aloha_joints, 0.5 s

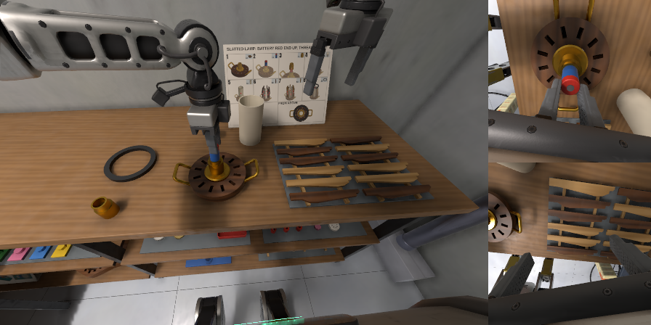R joints 112 43 -90 86 -74 106 -154, 473 -230 272, 0 0 -100, 33 -94 0, 110. L joints 107 20 -103 94 -74 82 -30, 437 39 146, 0 -2 -100, 98 -18 0, 25. Torso joints 413. Base. Head -5 48. Camera 119 -7 425, 67 -6 -74, -9 -100 0
[1.865, 0.350, -1.790, 1.633, -1.290, 1.429, -0.523, 0.23, 1.961, 0.750, -1.570, 1.492, -1.299, 1.856, -2.693, 1.00, 0.413, 0.000, 0.000, 0.000, -0.088, 0.836]

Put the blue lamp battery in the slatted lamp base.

[1.855, 0.349, -1.795, 1.630, -1.295, 1.421, -0.527, 0.00, 1.961, 0.750, -1.571, 1.491, -1.299, 1.856, -2.694, 1.00, 0.413, 0.000, 0.000, 0.000, -0.088, 0.835]
